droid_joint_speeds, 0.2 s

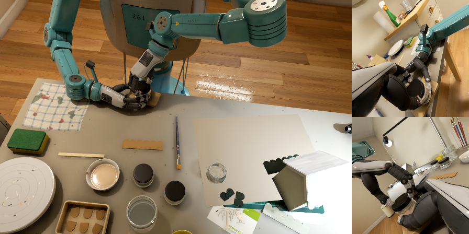R joints 20 28 -30 106 104 -54 2, 378 -4 793, -54 81 -21, 82 57 6, 47, tips 15 13 125, 21 74 126, 4 76 125. L joints 119 17 -116 139 42 -67 101, 372 1 824, 0 0 -100, -81 59 0, 47, tips 16 -16 124, 21 -80 126, 3 -77 125. Torso joints 182. Camera 926 113 1485, -55 1 -83, -9 99 8

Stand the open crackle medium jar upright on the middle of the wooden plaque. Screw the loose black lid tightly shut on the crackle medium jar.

[0.00, 0.01, 0.00, 0.03, -0.01, 0.01, 0.02, 0.66, 0.000, 0.000, 0.000, 0.000, 0.000, 0.000, 0.000, 0.000, 0.000, 0.34, 0.35, -0.36, -0.24, 0.19, 1.64, -1.69, 0.66, -0.004, 0.005, 0.001, 0.000, 0.000, 0.000, 0.000, 0.000, 0.000, -0.006]
